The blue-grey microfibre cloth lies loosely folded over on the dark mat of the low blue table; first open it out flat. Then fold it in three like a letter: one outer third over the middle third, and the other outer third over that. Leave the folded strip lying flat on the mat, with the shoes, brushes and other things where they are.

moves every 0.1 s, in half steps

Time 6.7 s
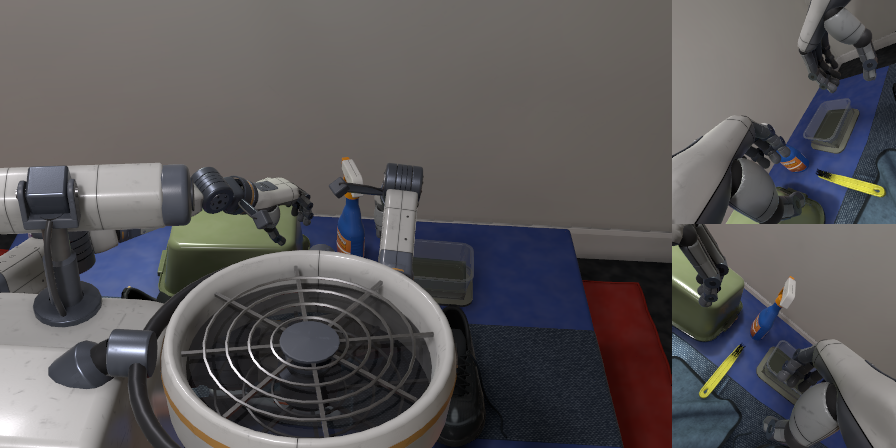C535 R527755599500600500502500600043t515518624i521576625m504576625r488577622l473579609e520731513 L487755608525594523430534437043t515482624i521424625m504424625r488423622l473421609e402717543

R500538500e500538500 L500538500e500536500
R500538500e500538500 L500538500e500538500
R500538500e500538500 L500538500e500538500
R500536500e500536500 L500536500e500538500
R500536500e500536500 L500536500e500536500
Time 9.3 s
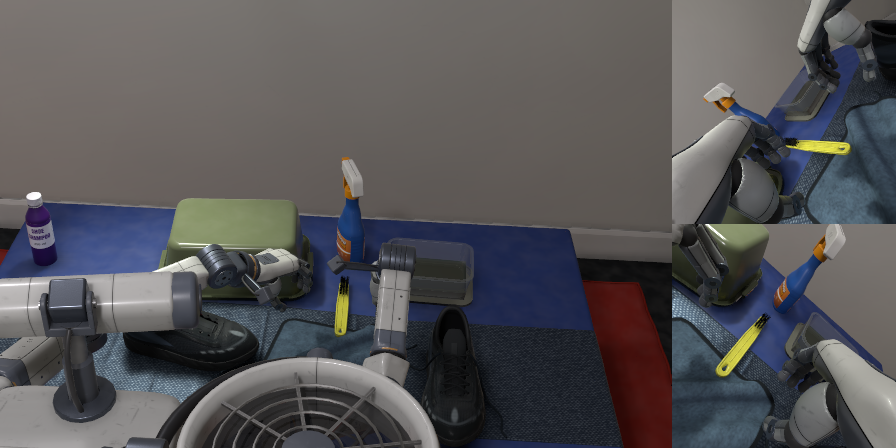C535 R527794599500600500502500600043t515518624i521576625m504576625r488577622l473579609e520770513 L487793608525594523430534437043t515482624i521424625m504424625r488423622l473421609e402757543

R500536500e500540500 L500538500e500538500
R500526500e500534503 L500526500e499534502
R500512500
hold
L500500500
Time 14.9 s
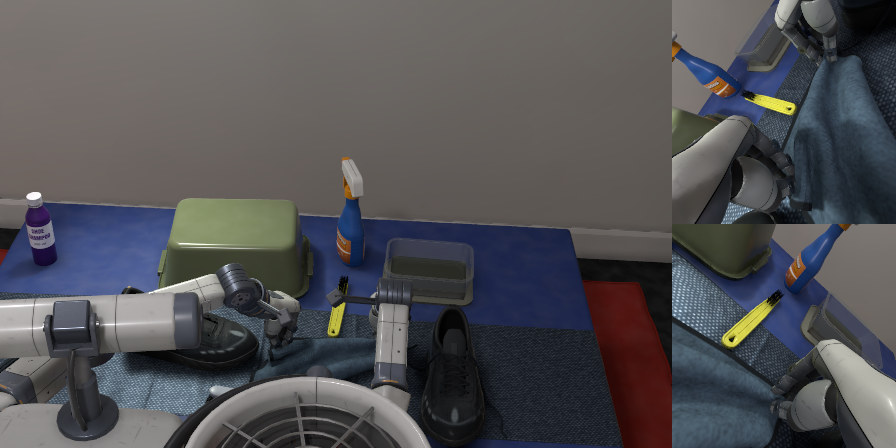C535 R527810595500600500504500600000t515537625i521552626m504551626r487547622l473549609e521782508 L482809592500600500434500425000t515463624i521450625m504453625r488453621l473451609e406760542

Lt500496500i500503499
Lt500494500
R500500500 L500500500
L500500500500498500500t500505500i500492501m500489500r500490500l499491501
L501500506501494498500t501516500i501481501m499479501r499479501l499476501
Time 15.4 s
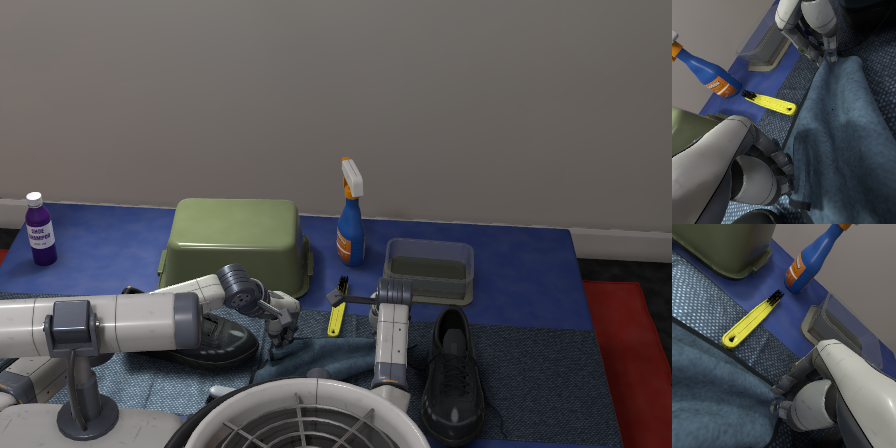C535 R527810595500600500504500600000t515537625i522553626m504551626r487547622l473549609e521782508 L482809592500600500435500424001t515463625i521447625m504447625r487447621l472446610e406760542

L503500510504488498500t500517500m500482500r500481501
L502500511504486498500i500486499m500489499r501490500l501488499
L502500511504486498500t500505499i499493499m501493499r501493500l501495499
L502500511505486496500
L503498510504486495500
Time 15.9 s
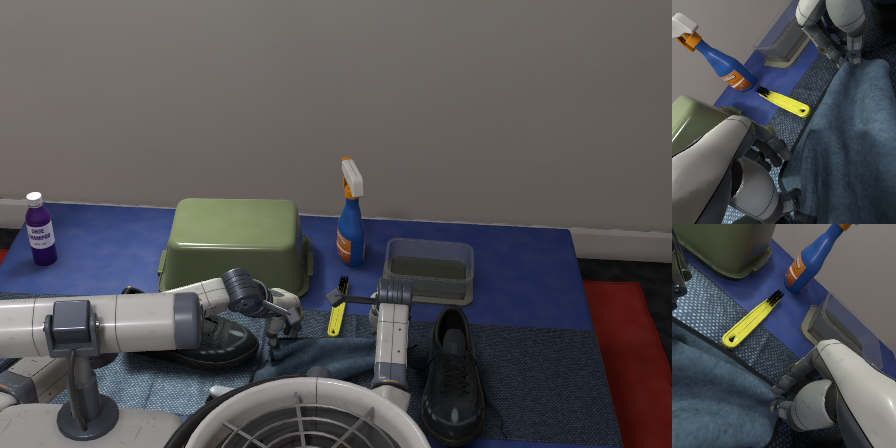C535 R527810595500600500504500600000t515537625i522553626m504551626r487547622l473549609e521782508 L483809595502600504445504417034t515478624i521429625m504429625r488429622l472427609e407760541

L502500511502486497500
L501504508503488500500
R498500499 L501510506503494500500
L502518501
R498500499 L500522500
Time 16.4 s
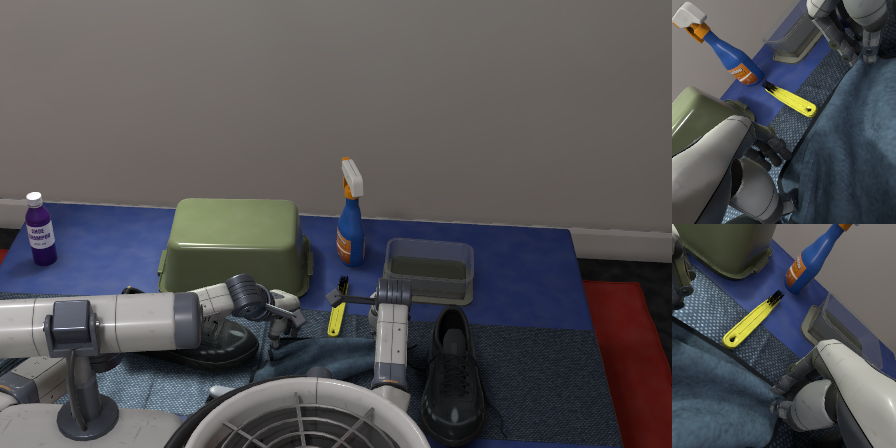C535 R527810595500600500504500600000t515537625i522553626m504551626r487547622l473549609e521782508 L483811597503600506452507413035t515478624i521428625m504428625r488428622l472427609e409761540

R498500496 L500520497
R495500494 L496512495496500502500
R493500492 L493506490492500504500
R492502494 L492508487491500506500
R494502495 L492506487492500504500t500504501
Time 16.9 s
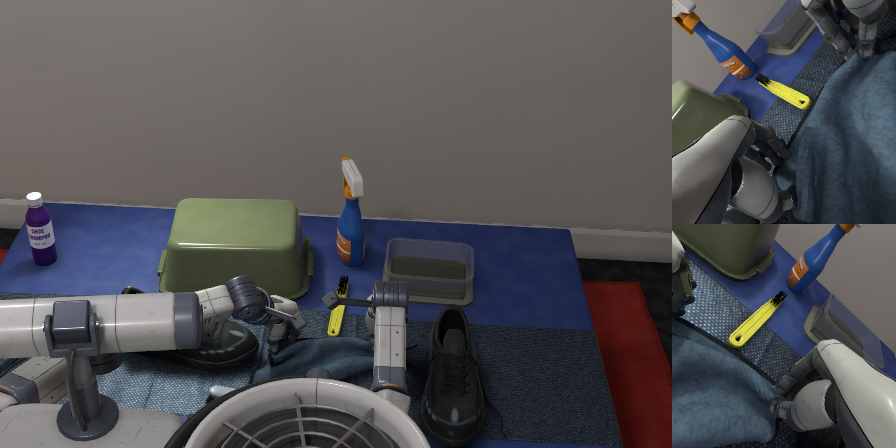C535 R526810594501600500504500600000t515537625i522553626m504551626r487547622l473549609e522783507 L482813595501600502452502412032t515474623i521427625m504428625r488428622l472427609e410762540

R498500496 Lt500505501
Lt499505501i500502500
R500500500 Lt499505501i500503500m500501500
Lt499506501m499502500
Li500504500
Lt500498501i500506500m500505500r500506500l500505500
L498506496t500497500
Lt500496500i500506500m500505500r500506500l500505500
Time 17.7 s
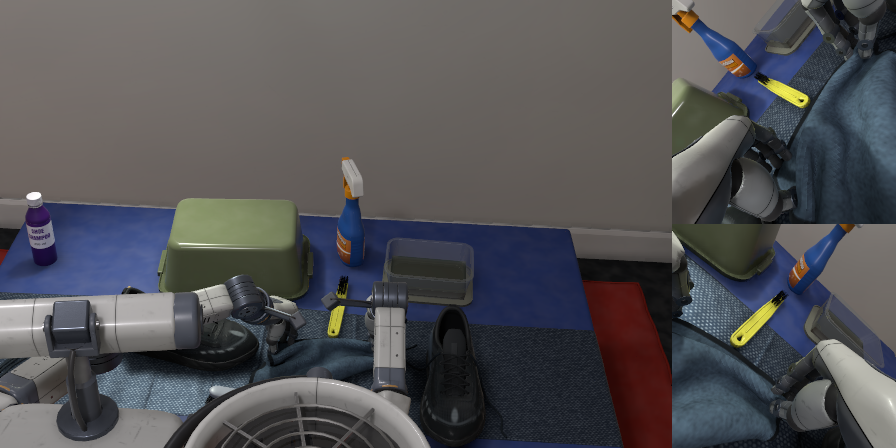C535 R525810593500600500504500600000t515537625i522553626m504551626r487547622l473549609e522783506 L482813594501600501452501412030t515475625i521429626m504431625r488432622l472430609e409762540

L498506496t500495500i500507500m500505500r500506500l500505500
Li500508499m500505500r500506500l500505500
L498506496t500495500i500504499m500506500r500506500l500506500
L499506494t500494500m500506500r500506499l500506500
L499506494t500494500m500506500r500506499l501506500
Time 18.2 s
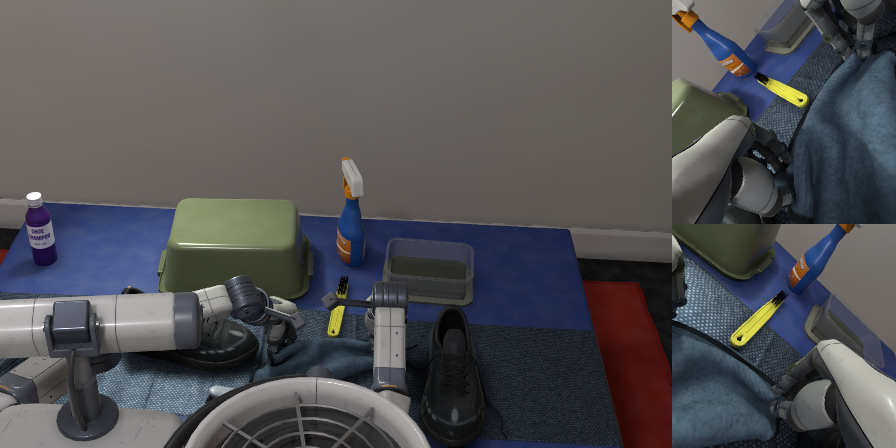C535 R525810593500600500504500600000t515537625i522553626m504551626r487547622l473549609e522783506 L482813593501600501452501412021t515471625i521433626m504437626r488442622l472439609e408762540

L498506496499500502500t500493499m500507499r500506500l501506500
L498506496t500492499m500502499l500506500
Lt500493499r500505500l500506500
L499506494t500494500r500505500l500506500
Lt501495500r500505500l500505500
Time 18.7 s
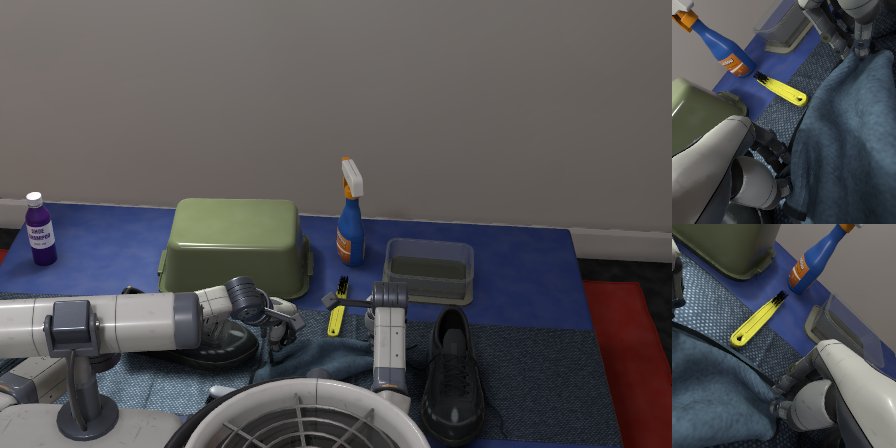C535 R525810593500600500504500600000t515537625i522553626m504551626r487547622l473549609e522783506 L482813593500600501452501412012t514462625i521434626m504438626r488450622l472448610e408762540

Lt501494500
L499496494t501493500
L499480492t501493499
L499474492i500502500r499494500l500496500
Lt501494497i500505499m500503499r500490500l500490500
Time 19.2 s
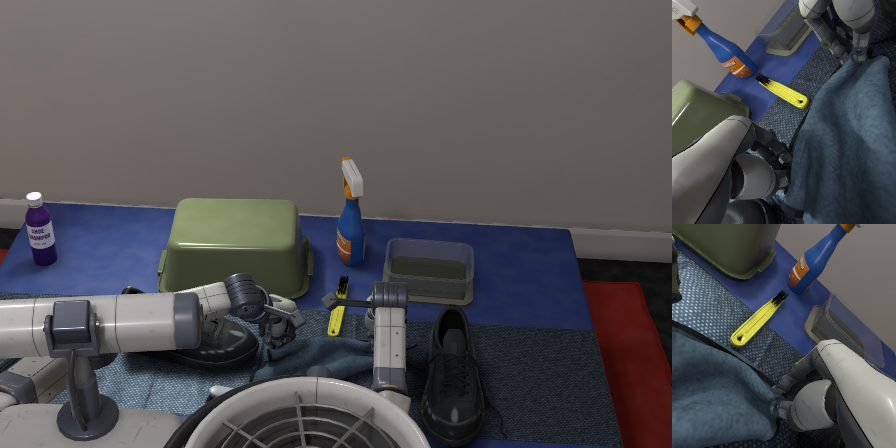C535 R525810593500600500504500600000t515537625i522553626m504551626r487547622l473549609e522783506 L481810591500600500452500412005t515456625i521434626m504439626r488453622l472451610e407761541

Lt501489495i500507498m500505498
L500500500t501487494i500507498
Lr500499500
hold
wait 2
R496474495500492500500 L495472504500508500500
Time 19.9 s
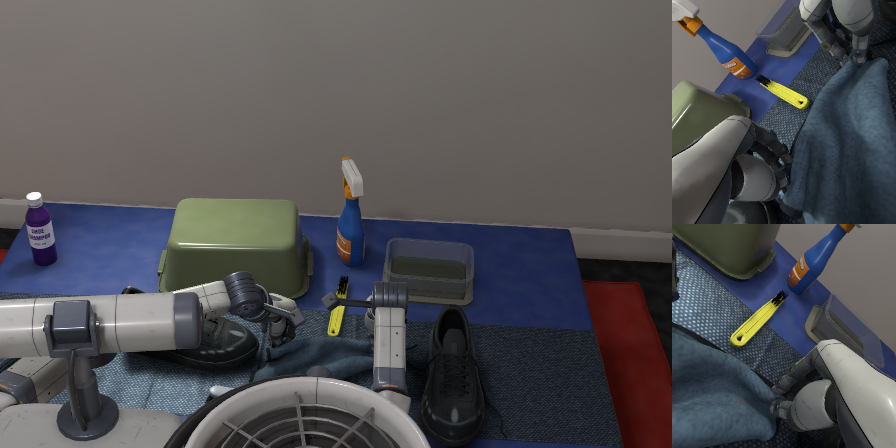C535 R525809593500600499503501600000t515537625i522553626m504551626r487547622l473549609e522783506 L481809591500600500451500413000t515454623i521437625m503440625r488443622l472441610e407760541

R496446489502484501500 L492442507500516500500
R497428490504484501500 L490424510504516498500e478454513
R498422493509486502500 L490420510506514495500e473446513
R498416496512488501500 L490414513509512492500e474448511
R499414502512488501500 L494410515510512493500e478450503
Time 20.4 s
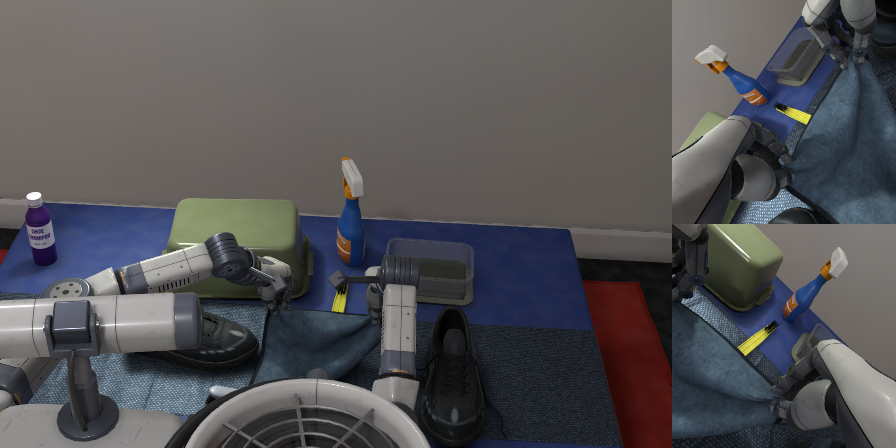C535 R524788592499600507489493599000t515537625i522553626m504551626r487547622l473549609e524777507 L479787594504600506440507421000t516454623i521436625m503440625r488443622l472441610e400749544

R498416516512492501500 L496412525513508490500e483456500
R502424531513496502500 L498420536515502486500e491468498
R503428542513498502500 L500424547518500486500e499474494
R504430548512500501500 L500426550518500486500e506470492
R502434551512500501500 L502432551518500486500e508478489
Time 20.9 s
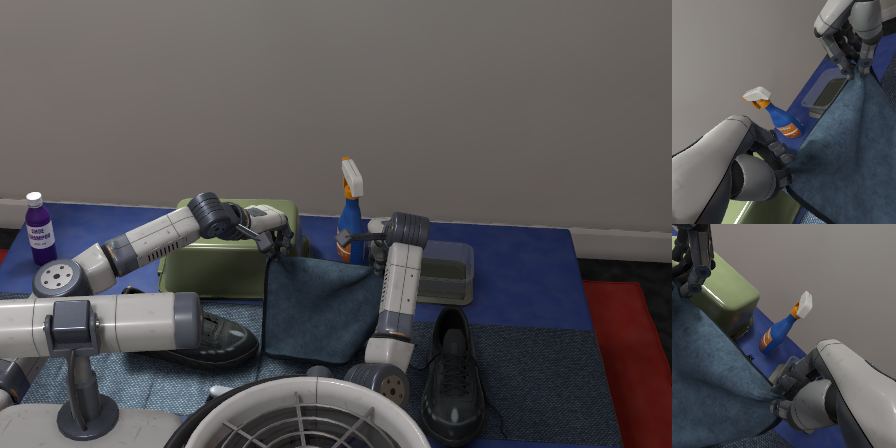C535 R525767602497598518486482597000t515537625i522553626m504551627r487547622l473549609e520765518 L479765606517596521440527425000t516453623i521436625m503440625r488443622l472441610e399739543

R503438552514500501500 L502442551519500484500e510490493
R504456558516500502500 L502464554523500482500
R505476564519500502500 L502484551526500479500
R505492566520500503500 L501500553527500477500
R507498565519502502500 L499502552527500477500
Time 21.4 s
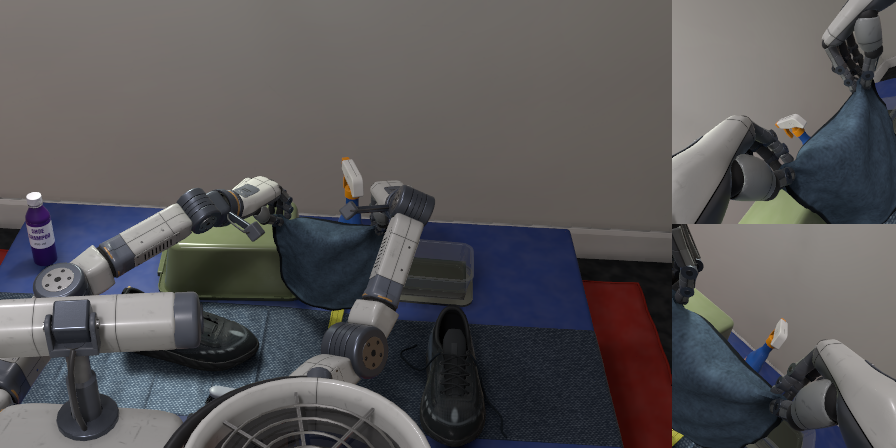C535 R526759620494594533486466593000t515538625i522553626m504552627r487547622l473549609e512753527 L480758621534585541447553434000t516453623i521436625m503440625r488443622l472441610e399741544

R505502541513502500500 L500502530517500488500
L502502511
hold
hold
hold
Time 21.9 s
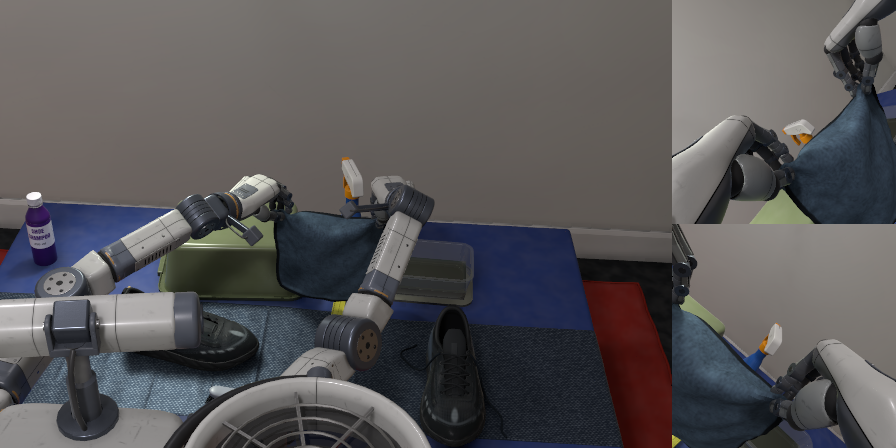C535 R526759623495593537487463592000t515538625i522553626m504552627r487547622l473549609e510751529 L480758624537581546449558437000t516453623i521436625m503440625r488443622l472441610e399744544

hold
R500500500
hold
hold
hold
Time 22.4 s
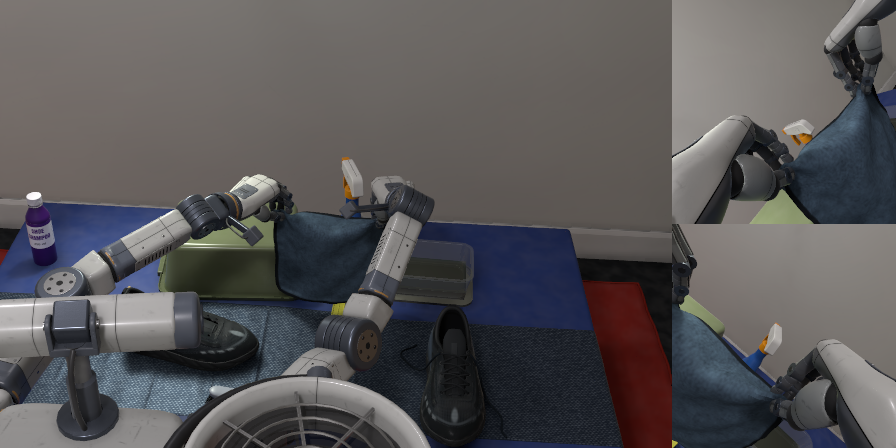C535 R526759623495593537487463592000t515538625i522553626m504552627r487547622l473549609e510751529 L480758624536581546449558437000t516453623i521436625m503440625r488443622l472441610e399744544

hold
hold
hold
hold
hold
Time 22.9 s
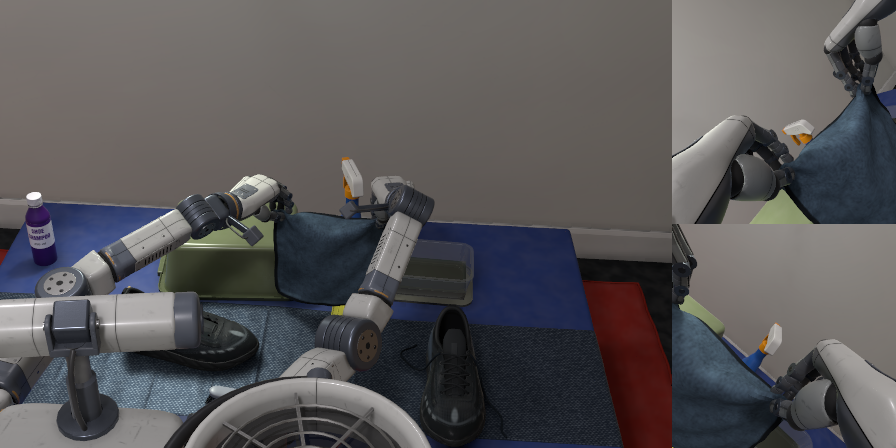C535 R526759623495593537487463592000t515538625i522553626m504552627r487547622l473549609e510751529 L481758624536581546449558437000t516453623i521436625m503440625r488443622l472441610e399744544

hold
R500532493493500500500 L499532494494500505500
R499564482488500499500 L500564487484500511500
R499578467487500498500 L500576473478500516500m501505498
R497572453488500499500 L499570457476500519500
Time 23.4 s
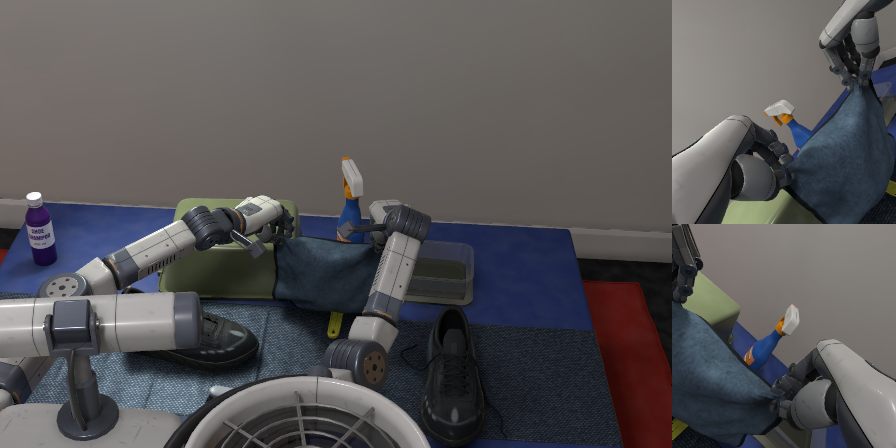C535 R526772618496595530486470595000t515538625i522553626m504552627r487547622l473549609e513761526 L480771619529589535444545431000t516453623i521436625m504440625r488443622l472441610e399747544

R496568442492500501500 L497570448476500519500e489504504
R496568435493500500500 L499570442476500519500e489502502
R496564432 L498564439481500516500e482506504
R496562432497500500500 L495564436487500510500e471510509
R496558435 L495560436
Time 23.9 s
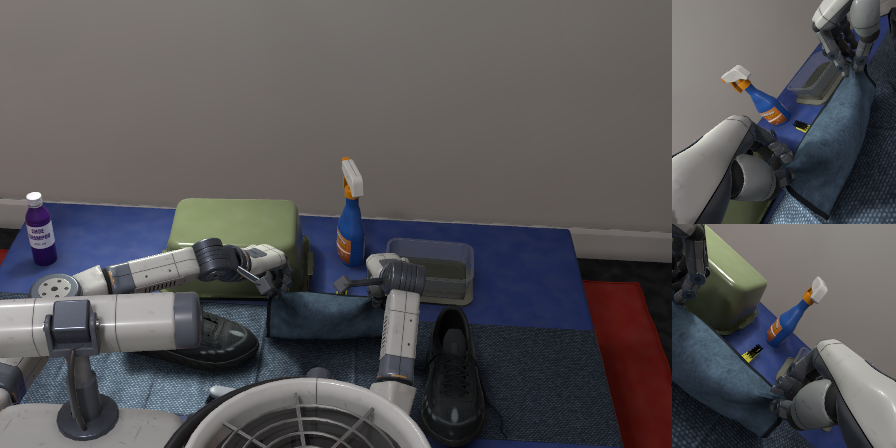C535 R525790599497597526487474596000t515538625i522553626m504552627r487547622l473549609e522779508 L479789602516597520440526425000t516453623i521436625m504440625r488443622l472441610e395749546

R496558435 L495560434e463530510
R496558432502498501500e524526411 L496558432501500498500e467540508
R495554436503498502500 L496552435
R495548439504500501500 L497548438501502498500
R496542445504500501500 L495540446502502497500
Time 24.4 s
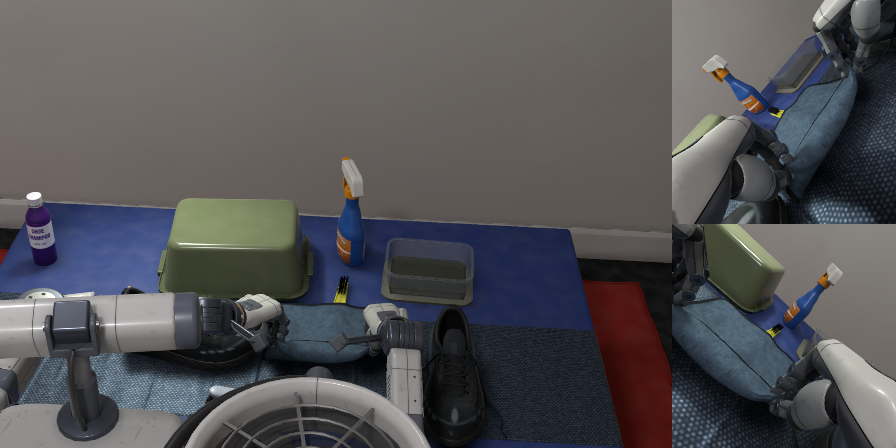C535 R524803583496596528486471595000t515538625i522553626m504552627r487547622l473549609e528787485 L478803586518596522440528425000t516453623i521436625m504440625r488443622l472441610e386757548

R498538446 L495536449504500498500
R499532452502500501500 L497532453503500500500
R499520472 L499518472
L499504492500500500500
R500500500500500500500
